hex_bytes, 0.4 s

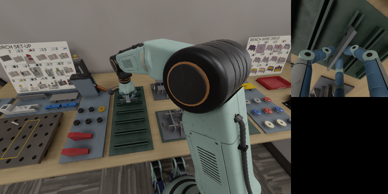R -105 479 388, 1 100 0, -13 0 99, 19, tips 0 -18 146, 15 8 146, -15 8 146. Base. Camera 536, 0 77 64, 100 0 0

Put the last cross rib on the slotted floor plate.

800800800800800800F8A80083E7FF7DD7E77FF8377E1801800800800
